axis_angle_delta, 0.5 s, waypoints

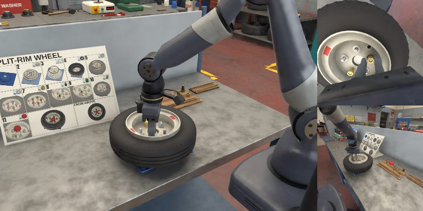R 394 280 87, 0 0 -100, -78 63 0, 23. Base. Camera -202 661 573, 73 -49 -48, -55 -83 2

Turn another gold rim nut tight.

position: -0.1 0.1 0.0; rotation: -0.01 0.00 1.00 37.9
base: 0.0 0.0 0.0
